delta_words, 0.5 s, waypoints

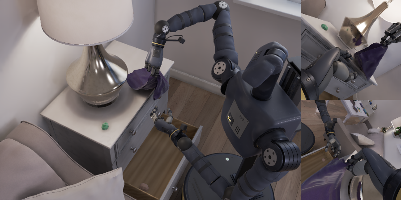R 26 1064 1105, -17 98 3, -15 0 -99, 0, tips 17 42 124, 26 51 126, 6 46 124, -10 43 56, -22 42 51. L 70 1226 1014, 1 2 100, 100 7 -2, 44, tips 15 -17 124, 24 -77 125, 6 -76 125, -10 -41 66, -22 -39 60. Camera 2007, 1 75 66, 100 -1 0

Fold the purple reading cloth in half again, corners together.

R right 0t502530484i492482492m499487492r500500500l500500500 L left 16 up 11 near 3 tipaway 6 cw 8 tipright 3 open 1t500501500m500500500r500501500l500500500
